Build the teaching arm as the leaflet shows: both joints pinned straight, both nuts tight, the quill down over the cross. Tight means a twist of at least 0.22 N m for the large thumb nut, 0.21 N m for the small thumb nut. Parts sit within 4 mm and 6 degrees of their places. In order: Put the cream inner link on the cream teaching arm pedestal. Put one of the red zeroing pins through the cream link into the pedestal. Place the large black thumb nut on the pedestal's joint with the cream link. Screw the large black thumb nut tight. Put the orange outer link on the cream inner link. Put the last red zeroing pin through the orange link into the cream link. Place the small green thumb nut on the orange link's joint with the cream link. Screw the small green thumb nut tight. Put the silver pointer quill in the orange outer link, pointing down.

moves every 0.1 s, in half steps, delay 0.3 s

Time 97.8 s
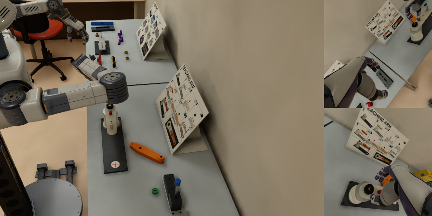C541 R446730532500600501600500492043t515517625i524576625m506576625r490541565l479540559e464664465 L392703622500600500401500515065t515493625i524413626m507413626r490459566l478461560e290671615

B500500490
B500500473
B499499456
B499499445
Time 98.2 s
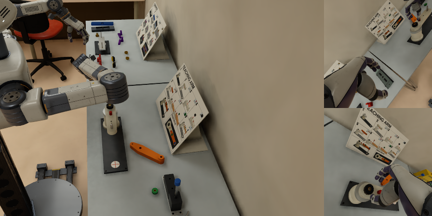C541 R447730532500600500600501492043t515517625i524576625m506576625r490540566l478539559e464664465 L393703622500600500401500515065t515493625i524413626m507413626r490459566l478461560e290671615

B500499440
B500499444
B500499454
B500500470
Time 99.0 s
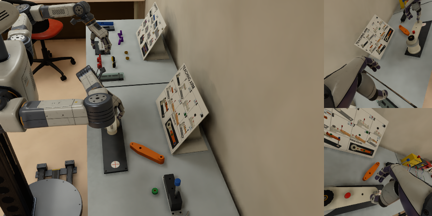C541 R456730503500600501594501467043t515517625i524576625m506576625r490540566l478539560e455664434 L427703604500600500409500540065t515493625i524413626m507413626r490459566l478461560e325671624

hold
R505498496t500499500i500501501m500502501
R528490490t500489500i500512501m500512501e497468482
R549482482500494500500i500511500e493454469
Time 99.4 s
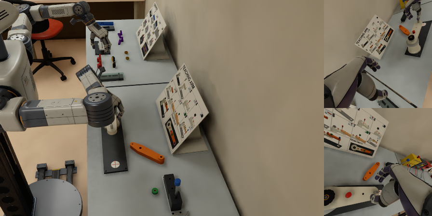C541 R455730503500600501594500467043t515517625i524576625m506576625r490540566l478539560e455664434 L426703604500600500409500540065t515493625i524413626m507413626r490459566l478461560e325671624

R537486485500468500500e493468448
R514496492500438500500e494498431
R503500495500424500500i500501500
R499500496500422500500
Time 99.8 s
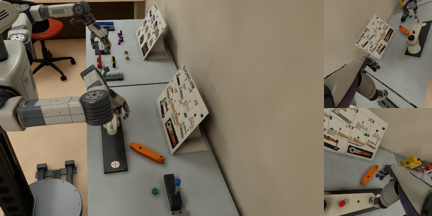C541 R462727501500600500596500471063t514508625i524586626m506586626r490540566l478539560e455659430 L426703604500600500409500540065t515493625i524413626m507413626r490459566l478461560e325671624

R498500499502422499500
R504504499502426499500e481504426
R535524484500450500500
R568542470500474500500
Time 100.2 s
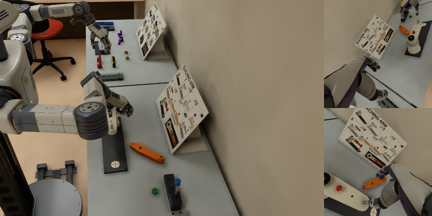C541 R463727500499600500598501519066t514506624i524587625m506587626r490540566l478539560e453658415 L426703604500600500409500540065t515493625i524413626m507413626r490459566l478461560e325671624

R581554464501478502500
R582554466502472501500e488522466
R582556466502466499500e491516478
R578558467499464498500e498516492
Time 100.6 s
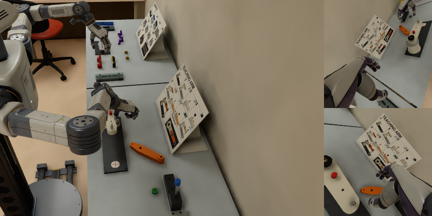C541 R472733496499600499583501556066t514506624i524588625m506587626r490540566l478539560e450661402 L426703604500600500409500540065t515493625i524413626m507413626r490459566l478461560e325671624

R571568471500464500500e503520503
R560576476502466499500
R539580484501474498500
R517576493499484498500
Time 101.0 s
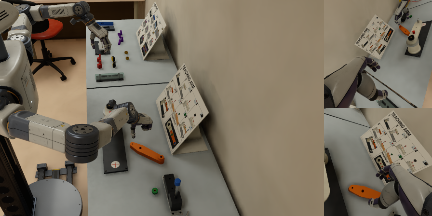C541 R489746489499600499566501575066t514506624i524588625m506587626r490540566l478539560e448666397 L426703604500600500409500540065t515493625i524413626m507413626r490459566l478461560e325671624

R503548497499492498500
R500516500
hold
hold
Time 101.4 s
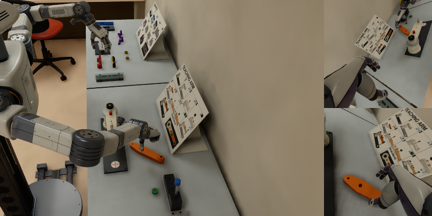C541 R496762487499600499552501585066t514506624i524588625m506587626r490540566l478539560e450674401 L427703604500600500409500540065t515493625i524413626m507413626r490459566l478461560e325671624

R501522496e501510504
R502544491e503518510
R500548494501500502500
R497540497
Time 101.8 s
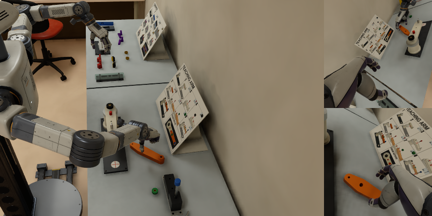C541 R496763487500600500552500585066t514506624i524588625m506587626r490540566l478539560e450676401 L426703604500600500409500540065t515493625i524413626m507413626r490459566l478461560e325671624

R498530499
R499520498
R499510498
R500504500
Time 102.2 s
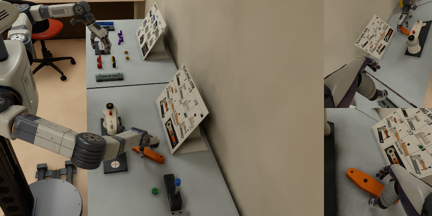C541 R496772485499600500552501585066t514506624i524588625m506587626r490540566l478539560e450680403 L426703604500600500409500540065t515493625i524413626m507413626r490459566l478461560e325671624

hold
hold
hold
hold
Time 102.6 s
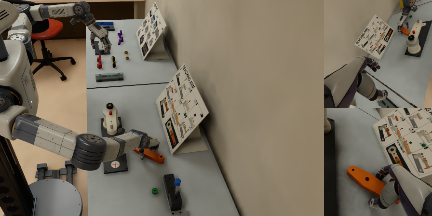C541 R495775485499600500552501585066t514506624i524588625m506587626r490540566l478539560e450682403 L426703604500600500409500540065t515493625i524413626m507413626r490459566l478461560e325671624

Rt501505500i500495500m500495500
hold
Ri500495500m500495499
Rt500504500i500495500m500494499
Rt500504500i500495500m500495500
Rt500504500i500495500m500495500
Rt500504500i500495500m500495500
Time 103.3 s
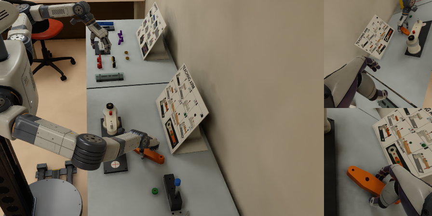C541 R495775485499600500552501585057t515511624i524583625m506582626r490540566l478539560e450682403 L426703604500600500409500540065t515493625i524413626m507413626r490459566l478461560e325671624

Rt500504500i500495500m500495500
Rt500504500i500495500m500495500
Rt500504500i500495500m500495500
Rt500504500i500494500m500495500
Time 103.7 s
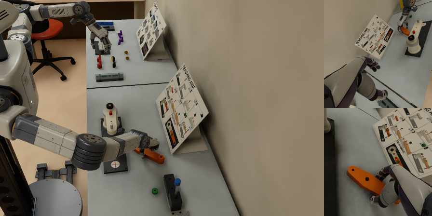C541 R495775485499600500552501585046t515515624i524576626m506576625r490540566l478539560e450682403 L426703604500600500409500540065t515493625i524413626m507413626r490459566l478461560e325671624

Rt500502500i500499500m500499500
Rt500508499i499497499m500498499r500501499l501500499
Rt501513497i499495498m500496498r500500497l501500497
R500498500t501514497m500495498
R500492500t501514497i500492499m500493498r500500497l501500497
